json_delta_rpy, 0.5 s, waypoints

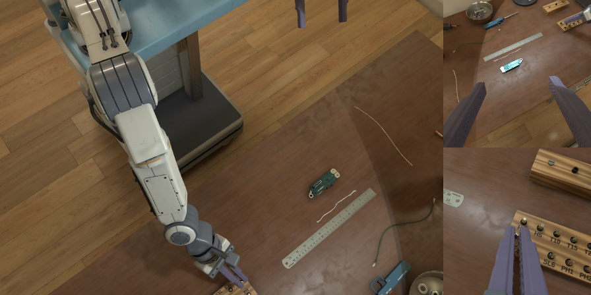R 906 -254 64, 62 17 -77, 27 -96 0, 5. L 614 179 382, 65 -33 -68, -42 -90 4, 80. Camera 917 -322 944, -32 25 -91, 61 79 0

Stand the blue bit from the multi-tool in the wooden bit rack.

{"right": {"position": {"x": 0.5, "y": -0.9, "z": -9.4}, "rotation": {"roll": -0.1, "pitch": 0.0, "yaw": 0.1}, "grip": 0.00}, "left": {"position": {"x": -0.1, "y": 0.0, "z": 0.1}}}
